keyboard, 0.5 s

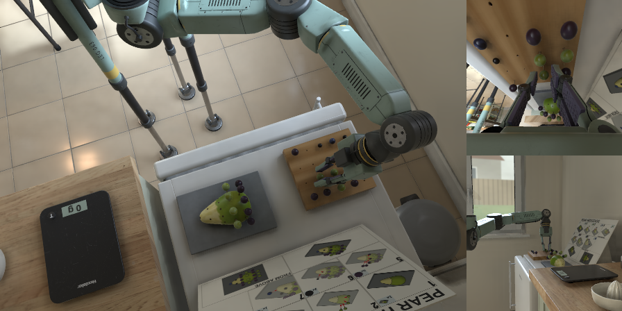R 168 784 216, -42 91 -6, 14 0 -99, 25. Base. Camera 1699, -6 94 32, 100 6 0

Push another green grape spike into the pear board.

> a1 f5 w1
